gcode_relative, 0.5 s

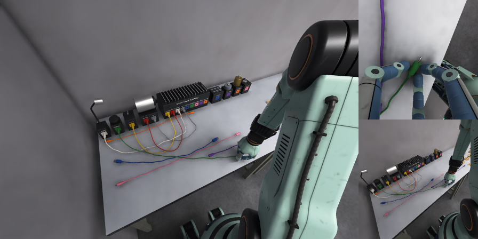R 244 -241 17, 0 0 -100, -97 26 0, 18, tips 0 -26 147, 10 6 147, -10 6 147. Base. Camera 47 181 681, 62 -24 -75, -37 -93 0

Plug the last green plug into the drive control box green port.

G91 G1 X1.1 Y-2.7 Z0.2 A0.0 B0.0 C0.0 S17.3
M100 (thumb) 0.0 0.9 0.5
